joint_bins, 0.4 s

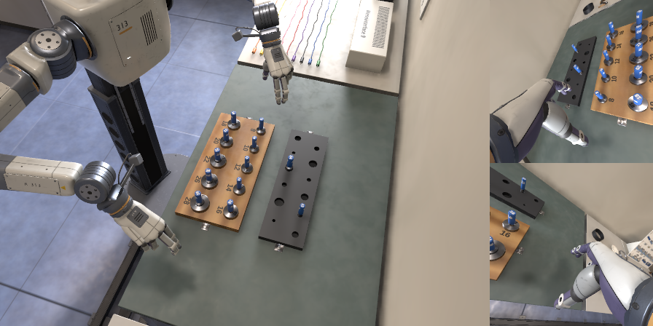R joints 71 81 -80 115 63 -51 35, 512 -369 144, 0 0 -100, 99 12 0, 96, tips 15 -12 123, 23 106 124, 6 106 125, -10 40 66, -21 39 60. L joints 32 63 -32 131 59 -73 25, 453 223 164, 0 0 -100, -88 48 0, 96, tips 15 12 123, 24 -106 124, 6 -106 125, -10 -40 66, -22 -39 60. Torso joints 780. Camera 921 -539 1009, -35 46 -82, 80 61 0

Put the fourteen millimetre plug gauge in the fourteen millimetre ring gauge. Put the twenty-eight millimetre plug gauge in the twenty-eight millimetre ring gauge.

128 128 128 129 128 128 129 255 128 128 128 128 128 128 128 128 128 128 128 128 128 128 128 124 133 131 128 129 133 128 255 128 128 128 128 128 128 128 128 128 128 128 128 128 128 128 128
